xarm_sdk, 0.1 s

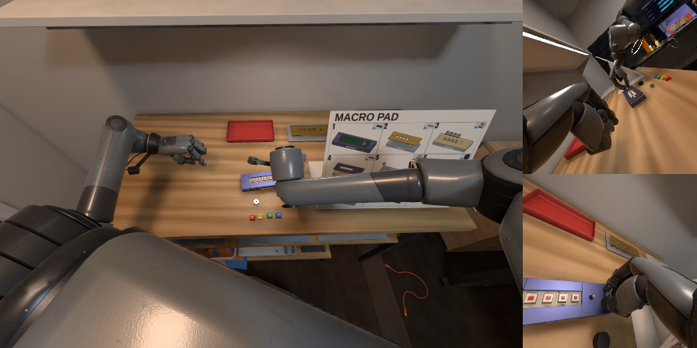R 495 87 42, 0 -1 -100, 100 -4 0, 6, tips 17 36 123, 25 60 124, 6 58 124, -13 40 59. L 420 359 66, 25 -47 -85, -40 75 -53, 0, tips 23 -44 81, 23 -47 124, 6 -44 75, -13 -41 67. Head 22 56. Camera 116 27 596, 52 21 -83, 37 -93 0
right.set_servo_cartesian([494.8, 87.1, 42.0, 179.9, 0.3, 87.6])
right.set_gripper_position(55)
right.move_thumb(17.4, 36.0, 123.4)
right.move_index(24.7, 59.7, 124.4)
right.move_middle(5.6, 57.6, 123.9)
right.move_ring(-13.3, 40.2, 58.8)
left.set_servo_cartesian([419.7, 359.4, 66.3, -148.0, 0.0, -151.7])
left.set_gripper_position(0)
left.move_thumb(23.2, -44.1, 80.6)
left.move_index(23.4, -46.8, 123.7)
left.move_middle(5.6, -44.0, 74.6)
left.move_ring(-13.1, -40.6, 66.9)
head.move(21.9, 56.0)

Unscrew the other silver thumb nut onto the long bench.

right.set_servo_cartesian([495.3, 86.4, 41.9, 180.1, -0.1, 102.1])
right.set_gripper_position(0)
right.move_thumb(17.3, 46.4, 119.7)
right.move_index(24.7, 53.6, 122.4)
right.move_middle(5.6, 54.2, 122.2)
right.move_ring(-13.2, 41.0, 57.2)
left.set_servo_cartesian([419.8, 358.9, 66.0, -148.0, 0.0, -151.6])
left.move_thumb(23.4, -43.8, 80.6)
left.move_index(23.7, -46.3, 123.5)
left.move_middle(5.6, -43.6, 75.2)
left.move_ring(-13.2, -40.6, 66.8)
